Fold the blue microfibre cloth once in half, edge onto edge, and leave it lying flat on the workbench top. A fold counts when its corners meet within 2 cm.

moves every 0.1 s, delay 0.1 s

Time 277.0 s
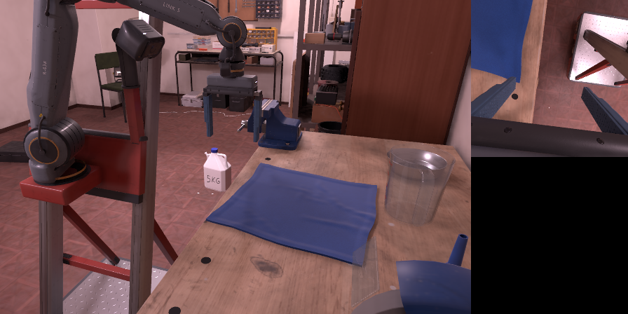C524 R497584473500600500405500531128e396483470

hold
R499500493500496500500
R497501482500490500492
R496501473500485500500
R496501470500483500482
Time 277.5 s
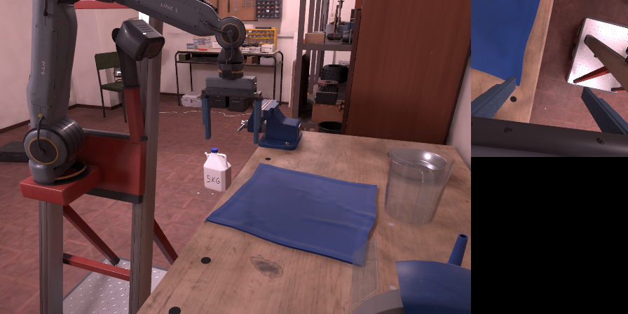C524 R496585468500600500402500521127e395483470

R495501468500483500500
R495501467500482500490
R495501468499482500500
R495501468499483500489
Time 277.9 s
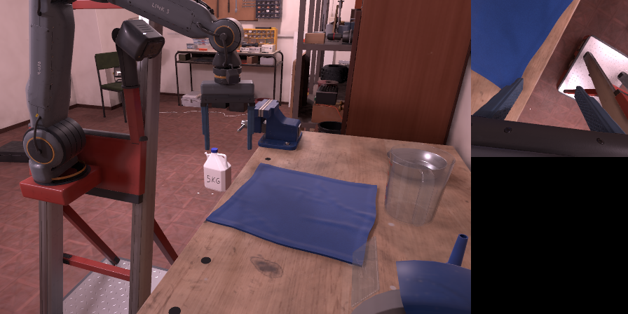C524 R494585454500600501400500494100e394483467

R495501467499483500500
R495502467499483500490
R495502467499482500500
R494501466500482500490
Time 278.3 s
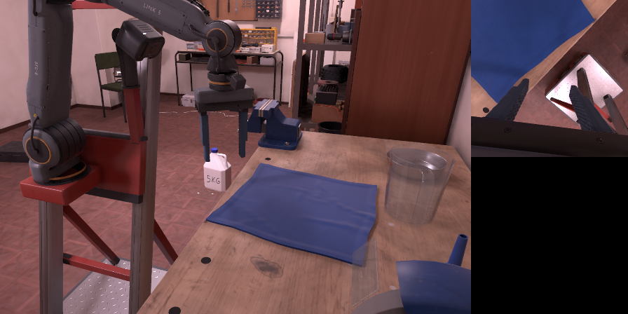C524 R492586440500600500405500468079e394483464

R494501467500483500500
R495502468499483500490
R496503469499483500500
R495503470499483500489
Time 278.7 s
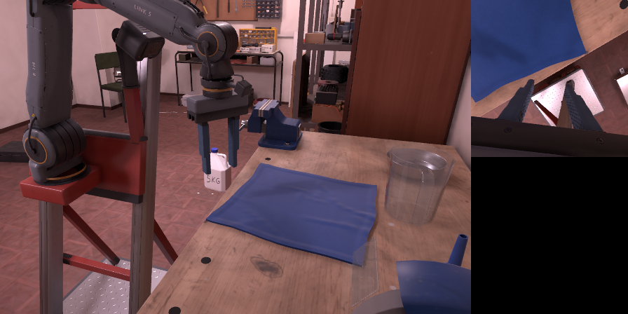C524 R490587425500600501417501444059e395483461

R495502471499482500500
R495501471499482501492
R495501472499483501500
R495501473500483500500
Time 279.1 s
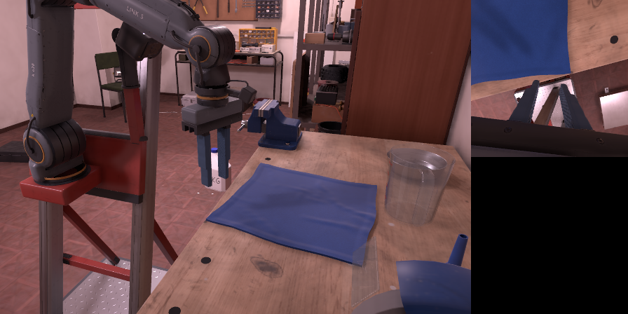C524 R488588412500600500435500424040e397484457

R496501475500483500500
R497502477499484500500
R497501484499489500500
R498500492500495500500
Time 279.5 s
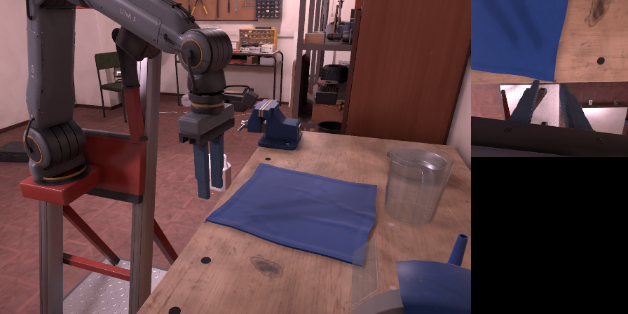C524 R486588402500600500456500410040e399485453

hold
hold
hold
hold
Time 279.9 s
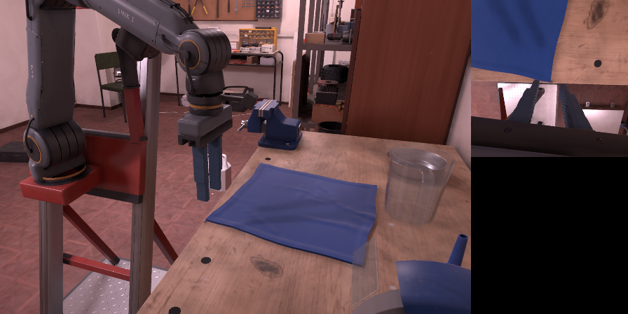C524 R486588401500600501458500409040e400485452

R501511500
R501522499
R501528499
R501528500
